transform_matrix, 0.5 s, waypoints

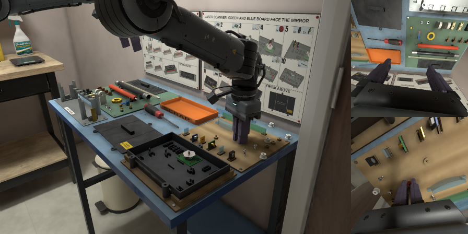R 399 -273 15, 0 0 -100, 27 96 0, 12. L 323 170 235, 19 -2 -98, 12 99 0, 94. Base. Camera -147 -679 385, 56 72 -41, 78 -62 -3
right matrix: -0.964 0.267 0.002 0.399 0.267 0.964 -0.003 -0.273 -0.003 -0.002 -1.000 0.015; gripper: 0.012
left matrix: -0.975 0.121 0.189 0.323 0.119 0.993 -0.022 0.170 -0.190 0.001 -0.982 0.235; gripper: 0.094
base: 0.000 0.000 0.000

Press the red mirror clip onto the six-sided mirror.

right matrix: -0.964 0.267 0.002 0.396 0.267 0.964 -0.003 -0.271 -0.003 -0.002 -1.000 0.049; gripper: 0.000
